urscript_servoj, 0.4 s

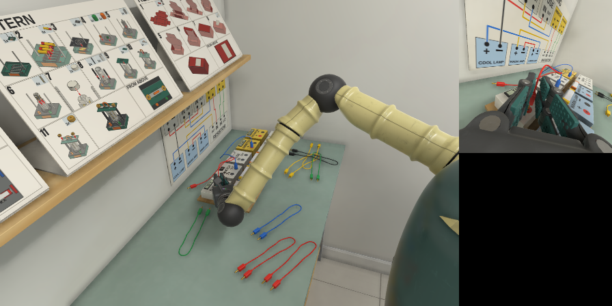R joints 107 1 44 96 37 98 138, 868 25 918, 88 -47 -12, -47 -88 0, 11. Torso joints 604. Base. Camera 14 616 1647, 69 -52 -51, -63 -77 -6
servoj([1.8735, 0.0098, 0.7662, 1.6810, 0.6393, 1.7053, 2.4058])
rq_move(230)
set_torso([0.604])
set_base([0.000, 0.000, 0.0000])

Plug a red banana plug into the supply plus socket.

servoj([1.8676, 0.0089, 0.7637, 1.6782, 0.6356, 1.7049, 2.4092])
rq_move(254)
set_base([0.000, 0.000, 0.0001])
